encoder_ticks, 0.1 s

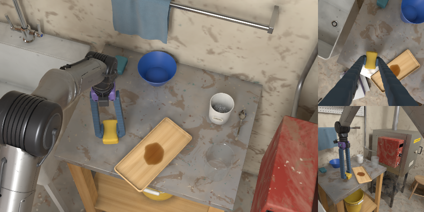R joints 46 40 93 0 47 -21, 552 -536 79, 0 0 -100, -42 -91 0, 47. Torso joints 230. Camera -223 -311 1634, 44 -24 -87, -46 -89 1
2569,2509,3102,2049,2583,1808,47,230

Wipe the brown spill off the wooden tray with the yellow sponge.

2597,2522,3074,2041,2596,1689,46,230
